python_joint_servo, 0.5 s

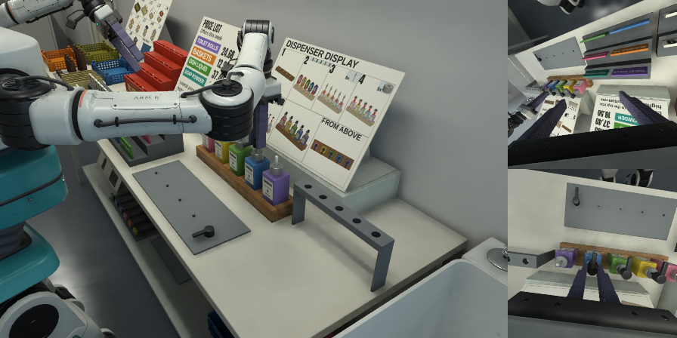R joints 87 48 -76 82 -93 101 -129, 528 -310 983, 0 0 -100, 30 95 0, 23. L joints 91 55 -74 92 -67 74 -164, 540 174 1090, 21 -60 -77, 41 77 -48, 128. Torso joints 368. Base. Camera -177 -895 1445, 66 55 -51, 64 -77 0
right.servo_j([1.519, 0.834, -1.332, 1.432, -1.630, 1.766, -2.251])
right.gripper.move(0.023)
left.servo_j([1.597, 0.959, -1.296, 1.598, -1.175, 1.287, -2.859])
left.gripper.move(0.128)
torso.move(0.368)
base.move(0.000, 0.000, 0.000)

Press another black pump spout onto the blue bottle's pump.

right.servo_j([1.516, 0.835, -1.333, 1.434, -1.631, 1.763, -2.249])
right.gripper.move(0.038)
